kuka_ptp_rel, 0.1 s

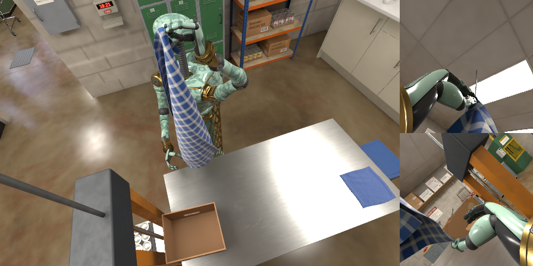R joints 15 0 144 74 -52 -19 -25, 427 114 158, 3 99 12, 100 -3 0, 50, tips 13 8 105, 18 71 105, 3 70 106. L joints 171 43 59 68 -35 9 22, 339 203 875, 63 -68 38, -1 -49 -87, 0, tips 12 -28 105, 18 -39 104, 3 -40 105. Torso joints 840. Camera 722 527 1122, -44 -34 -83, -46 88 -11

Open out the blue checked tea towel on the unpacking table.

R: GRIP(50.1)
